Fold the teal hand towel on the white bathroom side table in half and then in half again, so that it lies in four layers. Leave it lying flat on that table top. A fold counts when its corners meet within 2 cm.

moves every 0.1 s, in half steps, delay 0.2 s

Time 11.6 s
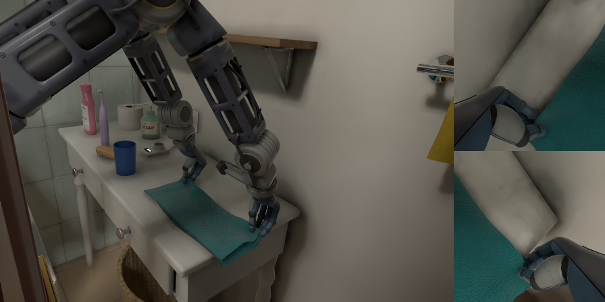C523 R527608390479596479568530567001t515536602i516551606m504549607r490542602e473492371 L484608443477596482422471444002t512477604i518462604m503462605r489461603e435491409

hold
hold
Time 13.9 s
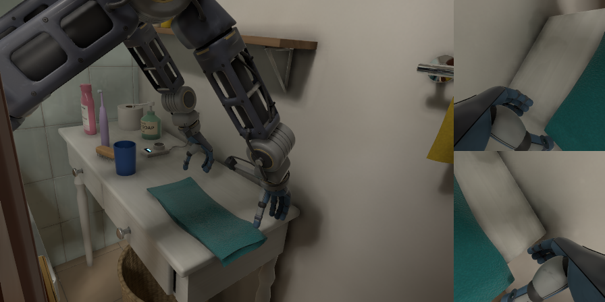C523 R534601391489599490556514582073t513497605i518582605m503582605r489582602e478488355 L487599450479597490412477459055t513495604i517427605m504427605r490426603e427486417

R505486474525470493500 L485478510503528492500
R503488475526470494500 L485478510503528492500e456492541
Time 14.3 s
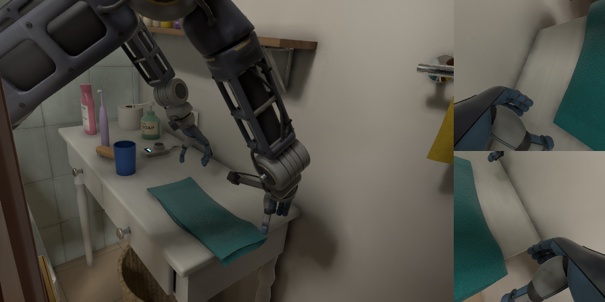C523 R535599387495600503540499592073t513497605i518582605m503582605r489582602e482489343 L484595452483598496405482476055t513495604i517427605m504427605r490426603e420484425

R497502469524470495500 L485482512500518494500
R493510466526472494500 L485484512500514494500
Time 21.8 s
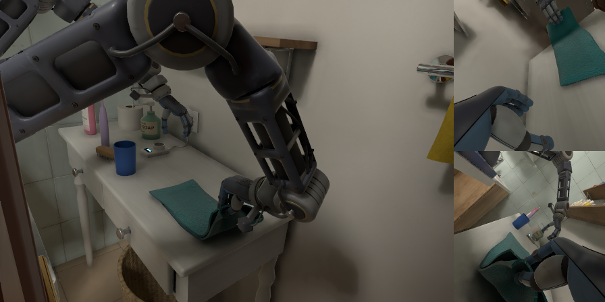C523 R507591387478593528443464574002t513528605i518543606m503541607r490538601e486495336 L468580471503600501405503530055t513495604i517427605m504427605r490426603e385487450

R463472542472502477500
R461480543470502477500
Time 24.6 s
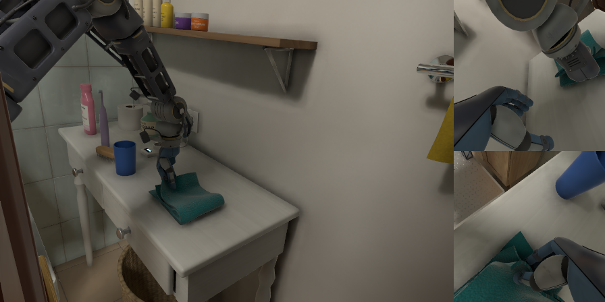C523 R472606429538577448455564562001t513528605i518542605m503540606r490537600e436490398 L468580471503600501405503530055t513495604i517427605m504427605r490426603e385487450

R494482507
R493498505
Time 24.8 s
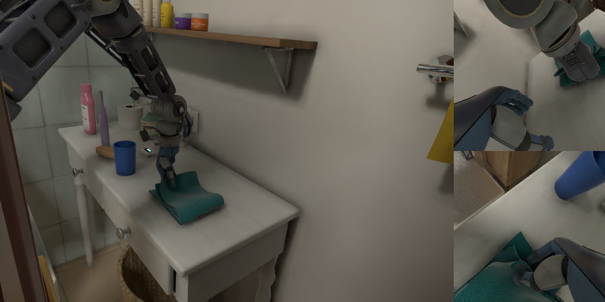C523 R472604429538577449455564562001t513528605i518542605m503540606r490537600e436489398 L468580471503600501405503530055t513495604i517427605m504427605r490426603e385487450

R494512502
R496518501
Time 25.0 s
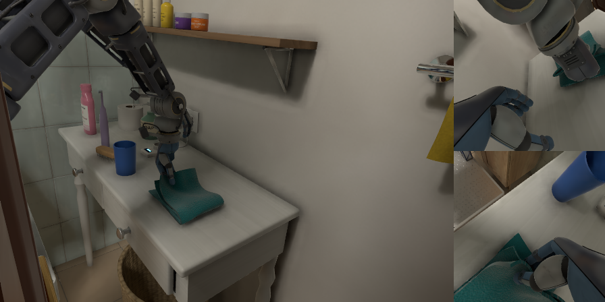C523 R471602430539577449455564562001t513528605i518542605m503540606r490537600e435488398 L468580471503600501405503530055t513495604i517427605m504427605r490426603e385487450

R498514501
hold
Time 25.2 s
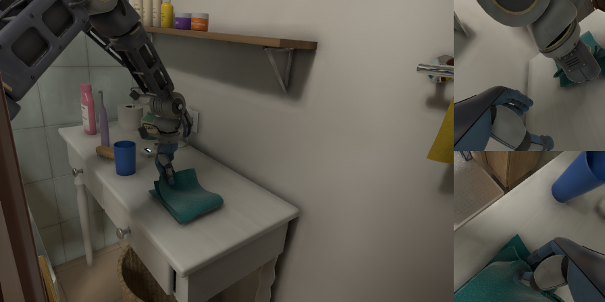C523 R470604430538577449455564562001t513528605i518542605m503540606r490537600e435490399 L468580471503600501405503530055t513495604i517427605m504427605r490426603e385487450

R499502498
hold
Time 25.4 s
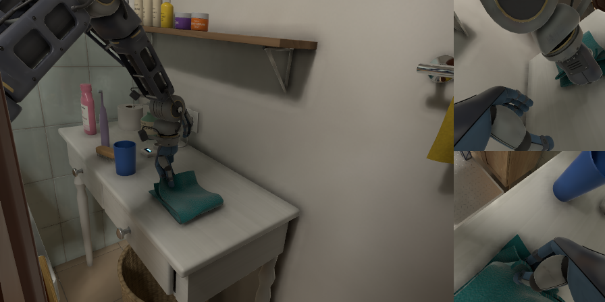C523 R470606431538577448455564562001t513528605i518542605m503540606r490537600e436490399 L468580471503600501405503530055t513495604i517427605m504427605r490426603e385487450

hold
hold
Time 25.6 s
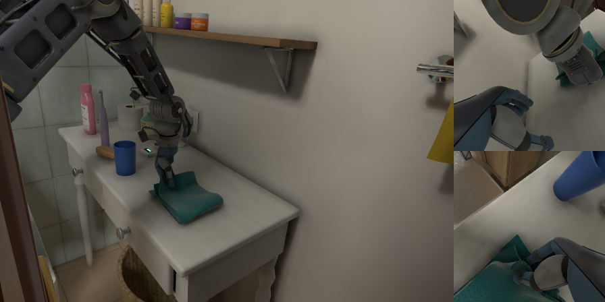C523 R470606431538577449455564562001t513528605i518542605m503540606r490537600e436490399 L468580471503600501405503530055t513495604i517427605m504427605r490426603e385487450

R497496499i498482491m501489494
R498494501t502525489i499491495m500497496r499506501
R498494501t500505497i500508500m500512500r499513502
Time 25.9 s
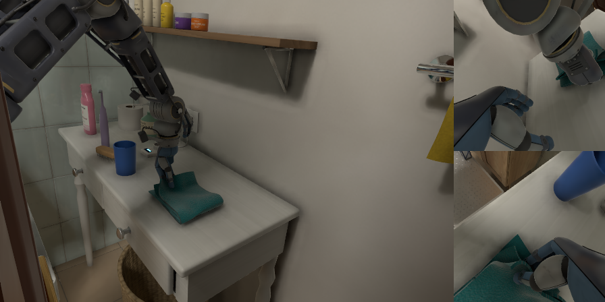C523 R470606431538577449455564562001t513528605i518542605m503540606r490537600e436490399 L468580471503600501405503530055t513495604i517427605m504427605r490426603e385487450

R498494501t499490499i500518501m500521500r499522502
R496492501t499485500i499519500m501519500r500517501
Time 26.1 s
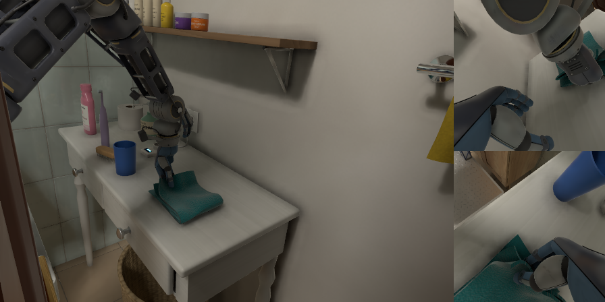C523 R470606431538577449455564562003t513529605i518545606m503544606r490542601e435490399 L468580471503600501405503530055t513495604i517427605m504427605r490426603e385487450

R496492501t499484500i499516499m501514499
R498494501t500492500i500507499m500506499r500507500
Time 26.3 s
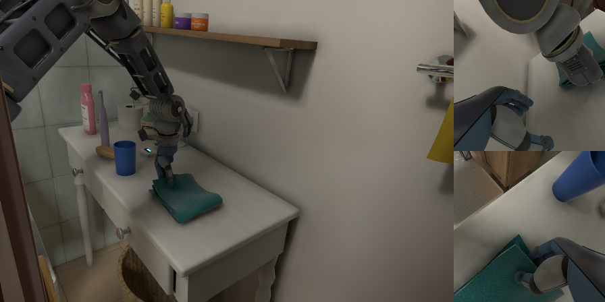C523 R470605431539577449455564562023t513522604i518557606m503558606r489556602e435490399 L468580471503600501405503530055t513495604i517427605m504427605r490426603e385487450

R498494501t500498500i500501500m500502500r500505500
R493490505
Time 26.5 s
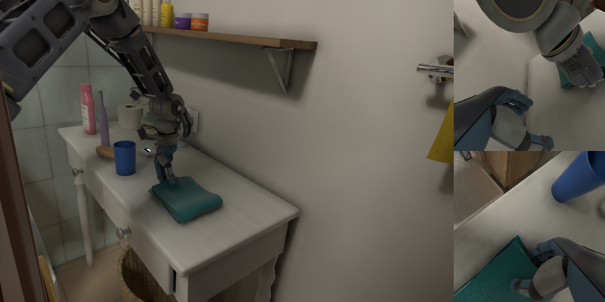C523 R470605431539577448455564562037t512515604i517564605m504564605r490560602e435490399 L468580471503600501405503530055t513495604i517427605m504427605r490426603e385487450

R489486511i500499500m500499500
R481478518
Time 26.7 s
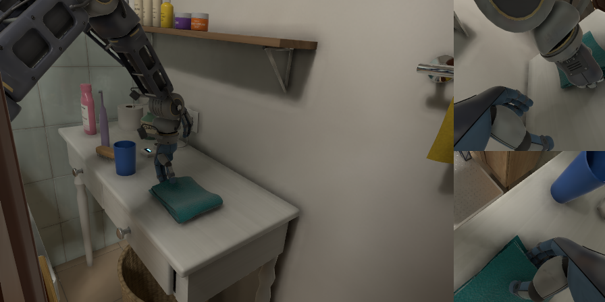C523 R469604432539577448455564562037t512514604i518564605m504564605r489563602e435490399 L468580471503600501405503530055t513495604i517427605m504427605r490426603e385487450

R475472525501502502500
R475464525503504503500
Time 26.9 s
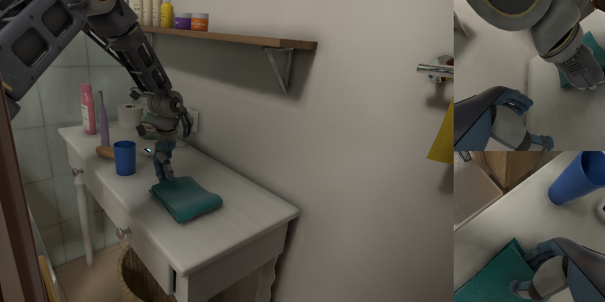C523 R467602434538577448455564562036t512515605i518563605m504563605r490563602e433489399 L468580471503600501405503530055t513495604i517427605m504427605r490426603e385487450

R480460516507506506500
R485452506514512509500
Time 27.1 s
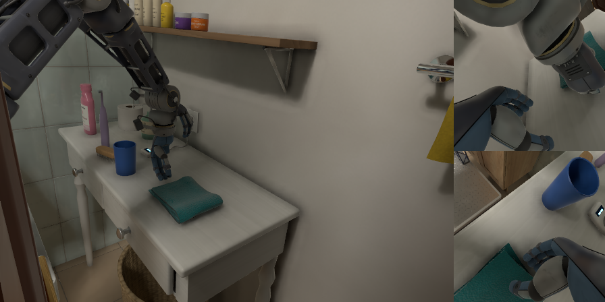C523 R465598437537577449455563563036t512515605i518563605m504563605r490563602e431488398 L468580471503600501405503530055t513495604i517427605m504427605r490426603e385487450

R493446492522518513500e511456451
R504444473525522514500
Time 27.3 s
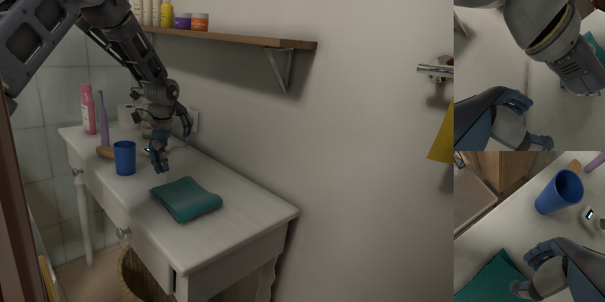C523 R463594438532581451456559568036t512515605i518563605m504563605r490563602e432484395 L468580471503600501405503530055t513495604i517427605m504427605r490426603e385487450

R517448455527522513500
R534456433527522513500
